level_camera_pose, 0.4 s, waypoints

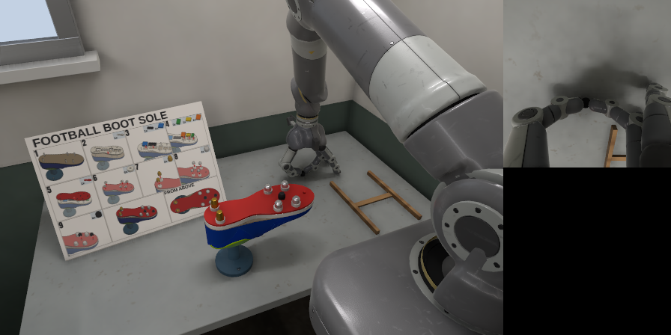R 147 638 843, 1 100 1, 93 -1 36, 8, tips 0 -18 159, 30 108 170, 0 13 161, -30 104 172. Base. Camera 656, -1 59 81, 100 2 0
R537659461501600501593499536008t500500500i500500500m500500500r500500500 B500500500

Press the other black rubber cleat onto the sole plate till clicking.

R535644448500600500576500565000t500516490i500499501m500475483r500494502
